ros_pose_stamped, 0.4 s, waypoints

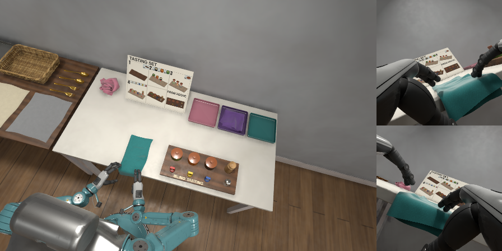R 400 -52 800, 61 47 -64, 72 0 69, 90, tips 15 -6 124, 21 99 126, 4 100 125. L 400 52 823, 61 -48 -64, -72 0 -69, 90, tips 15 6 124, 21 -99 126, 4 -99 125. Base. Camera 186 -311 2051, 46 4 -89, 26 -96 10
right_pose: {position: {x: 0.4004, y: -0.0520, z: 0.7997}, orientation: {x: 0.573, y: 0.700, z: 0.415, w: 0.100}}
right_gripper: {position: 0.0900}
right_thumb: {thumb_x: 0.0150, thumb_y: -0.0057, thumb_z: 0.1243}
right_index: {index_x: 0.0210, index_y: 0.0990, index_z: 0.1256}
right_middle: {middle_x: 0.0042, middle_y: 0.0997, middle_z: 0.1253}
left_pose: {position: {x: 0.3997, y: 0.0516, z: 0.8232}, orientation: {x: -0.570, y: 0.701, z: -0.416, w: 0.095}}
left_gripper: {position: 0.0905}
left_thumb: {thumb_x: 0.0148, thumb_y: 0.0060, thumb_z: 0.1242}
left_index: {index_x: 0.0213, index_y: -0.0994, index_z: 0.1257}
left_middle: {middle_x: 0.0042, middle_y: -0.0995, middle_z: 0.1255}
base: {forward: 0.0000, left: 0.0000, turn_left: 0.000}

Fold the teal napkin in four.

right_pose: {position: {x: 0.4007, y: -0.0516, z: 0.7997}, orientation: {x: 0.573, y: 0.700, z: 0.415, w: 0.099}}
right_gripper: {position: 0.0901}
right_thumb: {thumb_x: 0.0152, thumb_y: -0.0057, thumb_z: 0.1250}
right_index: {index_x: 0.0209, index_y: 0.0990, index_z: 0.1256}
right_middle: {middle_x: 0.0041, middle_y: 0.0993, middle_z: 0.1253}
left_pose: {position: {x: 0.3991, y: 0.0510, z: 0.8232}, orientation: {x: -0.571, y: 0.701, z: -0.416, w: 0.095}}
left_gripper: {position: 0.0903}
left_thumb: {thumb_x: 0.0149, thumb_y: 0.0061, thumb_z: 0.1242}
left_index: {index_x: 0.0212, index_y: -0.0996, index_z: 0.1256}
left_middle: {middle_x: 0.0037, middle_y: -0.0993, middle_z: 0.1255}
base: {forward: 0.0003, left: -0.0004, turn_left: 0.000}
